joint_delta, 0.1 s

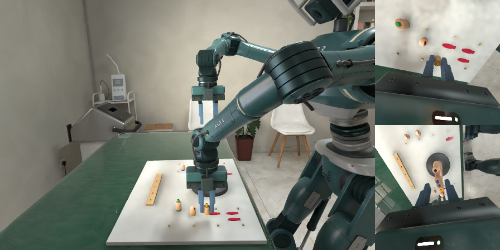R joints 111 14 -110 92 -69 75 -18, 445 -9 268, 0 1 -100, -100 -1 0, 35. L joints 91 36 -125 94 89 -55 -30, 462 198 57, 1 0 -100, -100 -3 -1, 18. Torso joints 430. Base. Camera 478 810 452, 5 -97 -24, -100 -4 -4

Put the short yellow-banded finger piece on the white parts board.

R498500499501498498501493 L499500500499500501500492 B500500500
